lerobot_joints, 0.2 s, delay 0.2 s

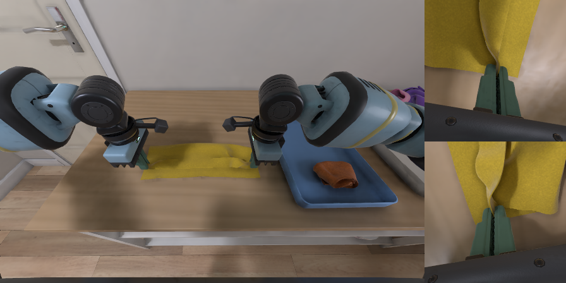R joints 122 34 -81 114 89 -97 -10, 467 -122 790, 0 0 -100, 100 -1 0, 2. L joints 133 48 -94 120 94 -88 -19, 462 197 791, 0 0 -100, -100 0 0, 2. Torso joints 246. Base. Head 0 49. Camera 240 0 1142, 66 0 -75, 0 -100 0
{"right_j1.pos": 121.8, "right_j2.pos": 34.4, "right_j3.pos": -81.4, "right_j4.pos": 114.2, "right_j5.pos": 88.7, "right_j6.pos": -97.2, "right_j7.pos": -10.3, "right_grip.pos": 2, "left_j1.pos": 132.9, "left_j2.pos": 48.0, "left_j3.pos": -94.2, "left_j4.pos": 119.6, "left_j5.pos": 93.7, "left_j6.pos": -88.1, "left_j7.pos": -18.8, "left_grip.pos": 2, "t1.pos": 245.6, "forward.pos": 0.0, "left.pos": 0.0, "turn_left.pos": 0.0, "pan.pos": 0.0, "tilt.pos": 48.6}

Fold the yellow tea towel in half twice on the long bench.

{"right_j1.pos": 123.5, "right_j2.pos": 35.5, "right_j3.pos": -80.8, "right_j4.pos": 118.6, "right_j5.pos": 85.1, "right_j6.pos": -97.1, "right_j7.pos": -7.5, "right_grip.pos": 0, "left_j1.pos": 134.3, "left_j2.pos": 49.7, "left_j3.pos": -93.4, "left_j4.pos": 124.2, "left_j5.pos": 89.3, "left_j6.pos": -87.3, "left_j7.pos": -15.7, "left_grip.pos": 0, "t1.pos": 245.6, "forward.pos": 0.1, "left.pos": 0.1, "turn_left.pos": 0.0, "pan.pos": -0.1, "tilt.pos": 48.6}
